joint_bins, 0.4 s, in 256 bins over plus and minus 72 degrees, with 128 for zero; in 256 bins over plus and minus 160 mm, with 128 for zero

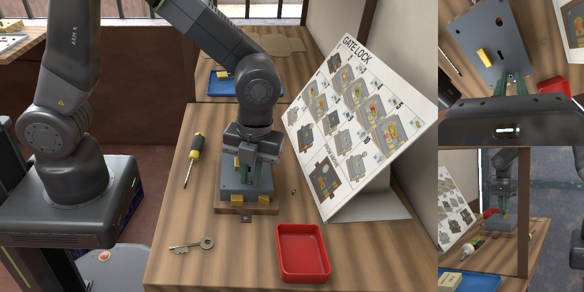R joints -1 30 101 0 49 111, 476 -55 73, 0 0 -100, 94 -33 0, 18. Torso joints 454. Camera 436 -558 537, -4 80 -60, 100 4 -1

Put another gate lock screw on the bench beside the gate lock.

128 128 128 128 128 133 1 128
